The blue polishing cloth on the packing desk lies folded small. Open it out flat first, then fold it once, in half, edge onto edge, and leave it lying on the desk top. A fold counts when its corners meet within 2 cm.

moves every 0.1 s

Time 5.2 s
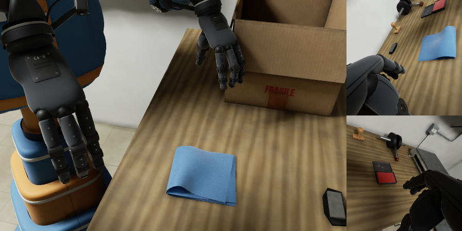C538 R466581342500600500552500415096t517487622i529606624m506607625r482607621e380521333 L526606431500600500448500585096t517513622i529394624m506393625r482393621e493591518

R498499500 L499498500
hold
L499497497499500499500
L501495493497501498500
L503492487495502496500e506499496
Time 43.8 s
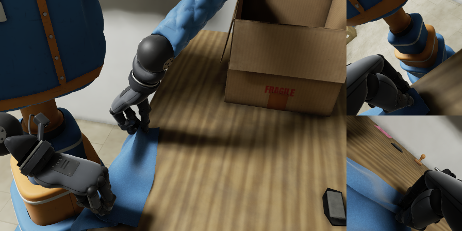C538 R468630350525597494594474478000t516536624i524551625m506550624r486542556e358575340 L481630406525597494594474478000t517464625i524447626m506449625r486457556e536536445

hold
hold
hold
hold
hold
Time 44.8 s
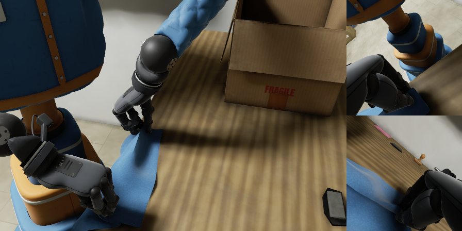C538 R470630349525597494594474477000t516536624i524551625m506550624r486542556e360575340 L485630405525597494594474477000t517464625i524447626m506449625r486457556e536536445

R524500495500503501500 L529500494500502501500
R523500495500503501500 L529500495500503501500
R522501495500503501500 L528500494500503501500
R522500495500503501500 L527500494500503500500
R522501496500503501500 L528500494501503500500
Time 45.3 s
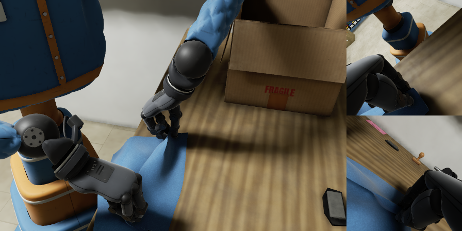C538 R484630346522597493593477472000t516536624i524551625m506550624r486542556e373574342 L501631402523597493593476472000t517464625i524447626m506449626r486457556e538536451

R521501496500503501500 L529500494501503501500
R521501496500504501500 L528500495500503501500
R521501497500504501500 L528501495500503501500
R522501497501503502500 L529501495501503502500
R523502496501503504500 L529500495501503504500
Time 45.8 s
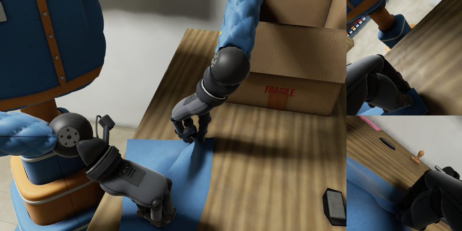C538 R496631344519598493592480466000t516536624i524551625m506550624r486542556e387572347 L516631399518598493592481466000t517464625i524447626m506448626r486457556e538538452

R524502495502502507500 L528500494502502506500
R524502495503501509500 L527501495503501508500
R521502495503500509500 L522501496503500508500
R515502497502500507500 L516501497502500506500
R507502499501500503500 L508501498501500503500
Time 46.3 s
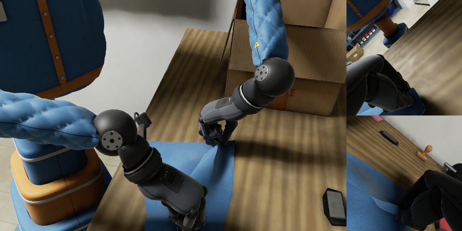C538 R507631342505600498593495464000t516536624i524551625m506550624r486542556e406564356 L528631396505600497593494465000t517464625i524448626m506448626r486457556e537543449

hold
hold
R497502500500500500500
R498503500500500501500 L499503501500501500500
R498505500501500502500 L500504501501501501500
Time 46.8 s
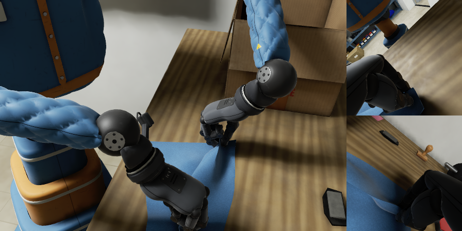C538 R508631342504600498593496464000t516536624i524551625m506551624r486542556e408564358 L528631396504600498593495464000t517464625i524448626m506448626r486457556e536543448

R497506500501500502500 L500505501501500502500
R499499500500500500500 L499499500500500500500
R498499500500500501500 L499498500500500500500
hold
R497499501500500500500
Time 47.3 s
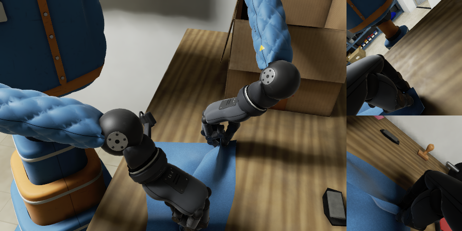C538 R508631342502600499593497464000t516536624i524551625m506551624r486542556e409563358 L529631396502600499593497464000t517464625i524447626m506448626r486457556e536544447

hold
hold
hold
R497500501501500502500t503522491i499492497m500496496r500500502 L498500500501500501500t503475490i499510496m500507495r500500502
Rt501493501i502519503m500520502r500499505 Lt500505500i501485502m500482501r500501505
R498500500501500502500t501468501i504539501m500537502r500500507 L498500500501501502500t500533500i503467501m500464500r500502509
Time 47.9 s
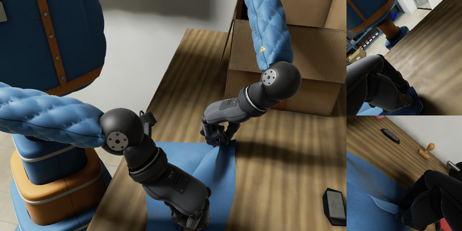C538 R508631342501600500593499464001t516537623i524555626m506555624r487542558e409563359 L529631396501600500593499464001t517463624i524445626m506445626r487458558e536544447

R498500500501500502500t501460500i504539499m500541500r500498508 Lt500540499i504460499m500460499
Ri502525497m500527498 Li503471497m500473498r500501505
Rt500486498i501511497 Lt500514498m500488498
Rr500500501
Lr500500501
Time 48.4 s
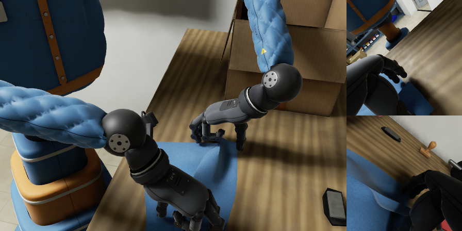C538 R508631342499600501593501464079t517498624i528594625m506595624r487540566e410562360 L528631396500600500593500464079t517501624i528406625m506405625r487460566e535545446

R498499501i500501500 L499500501
R498500501
R498501501 L498501501
R498501501 L498501500
R498501501 L499501500
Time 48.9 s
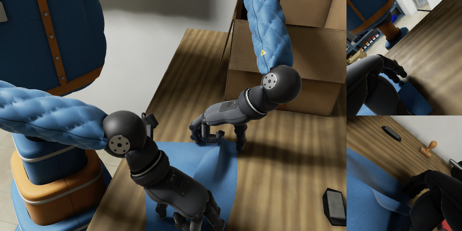C538 R508632342499600501593501464080t517498624i528595625m506595624r487540566e411563360 L528632396500600500593500464080t517502624i528405624m506405624r487460567e535545446

R497501501 L499501500
R497501501
R498501501 L498500501
R498502501 L498501501
L499502500
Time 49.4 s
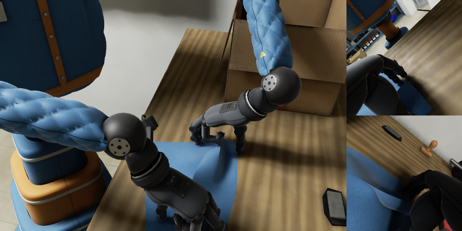C538 R508633342499600500593501464080t517498624i528595625m506594624r487540566e411563361 L528633396500600500593500464080t517502624i528405624m506406624r487460567e535546446

R497502501m500501501
Lm500499501
hold
hold
Rm500502501 L498501501
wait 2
R497484501m500503501 L499490501m500499501
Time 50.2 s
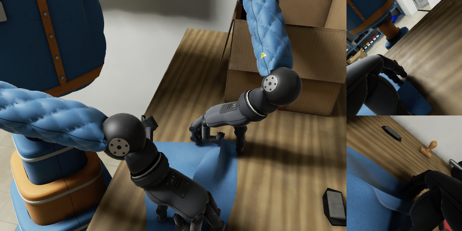C538 R508633342500600500593500464080t517498624i528595625m506594624r487540566e411563361 L528633396499600500593501464080t517502624i528405624m506405624r487460567e535546445

R496467501 L499480500500500500500
R493463502501498502500m500500501 L497477497498499502500
R487472506501496503500m500499500 L494482495496497504500m500501499
R479484510501494504500 L493488490493496507500
R473495513502492506500m500499499 L492494486491495510500
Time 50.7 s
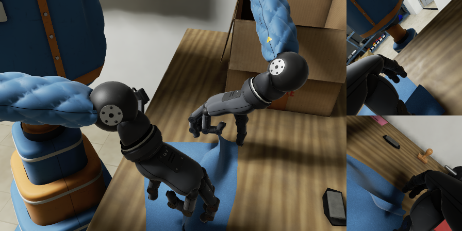C538 R503619344496600501595504469081t517498624i528595625m506596625r487540566e404557351 L527624393493600494594505467080t517502624i528405624m506405624r487460567e537543449

R471500513502491507500 L491497484490494511500
R471500514502490507500 L491498484489494511500
R471500514502490507500 L491497484489494512500
R472501514502491506500 L491498485489494511500
R475505512502492506500 L491502486490495510500
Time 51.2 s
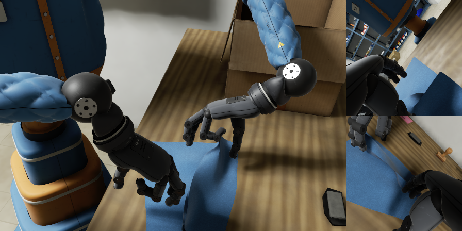C538 R487620352483599502598517487081t517498624i528595625m506595625r487540566e395556344 L522624383473592473595520475080t517502624i528405624m506405624r487460567e536549450

R479511510501493505500 L493506489492496508500
R488517506501496503500 L495510494496497504500
R495519502 L498513499499499501500
R498516501 L498511501
R498512501 L498508501
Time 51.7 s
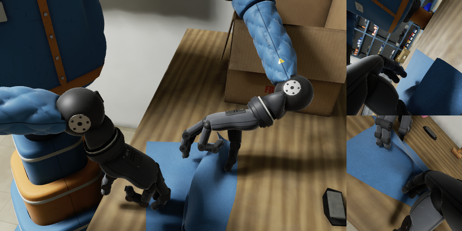C538 R482629354478597502597522494081t517498624i528595625m506595625r487540566e393560344 L520629380467588465594526477080t517502624i528405624m506405624r487460567e533556448

hold
R499500500
L498500501500500500500
Lt501500500
hold
